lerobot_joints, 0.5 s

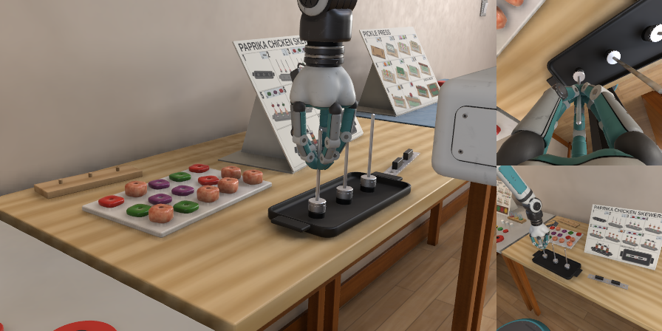R joints 11 22 131 0 26 166, 443 -71 102, 1 0 -100, -100 -5 -1, 0, tips 0 -7 146, 7 -1 147, 3 7 147, -5 7 145, -8 -3 146. Torso joints 780. Base. Camera 17 628 334, 61 -74 -29, -77 -63 0
{"j1.pos": 10.7, "j2.pos": 22.4, "j3.pos": 131.1, "j4.pos": 0.0, "j5.pos": 25.9, "j6.pos": 166.1, "grip.pos": 0, "thumb_x.pos": 0.0, "thumb_y.pos": -6.9, "thumb_z.pos": 146.3, "index_x.pos": 6.6, "index_y.pos": -1.2, "index_z.pos": 147.0, "middle_x.pos": 3.3, "middle_y.pos": 7.2, "middle_z.pos": 147.3, "ring_x.pos": -5.2, "ring_y.pos": 7.2, "ring_z.pos": 145.4, "little_x.pos": -7.6, "little_y.pos": -3.2, "little_z.pos": 145.9, "t1.pos": 780.0, "forward.pos": 0.0, "left.pos": 0.0, "turn_left.pos": 0.0}

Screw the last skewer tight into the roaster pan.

{"j1.pos": 10.8, "j2.pos": 22.1, "j3.pos": 131.2, "j4.pos": -0.2, "j5.pos": 26.3, "j6.pos": 166.5, "grip.pos": 1, "thumb_x.pos": 0.0, "thumb_y.pos": -8.0, "thumb_z.pos": 146.4, "index_x.pos": 7.7, "index_y.pos": -1.2, "index_z.pos": 147.1, "middle_x.pos": 3.2, "middle_y.pos": 8.4, "middle_z.pos": 147.4, "ring_x.pos": -5.4, "ring_y.pos": 8.2, "ring_z.pos": 145.5, "little_x.pos": -8.0, "little_y.pos": -3.5, "little_z.pos": 146.0, "t1.pos": 780.1, "forward.pos": -0.2, "left.pos": 0.2, "turn_left.pos": 0.0}
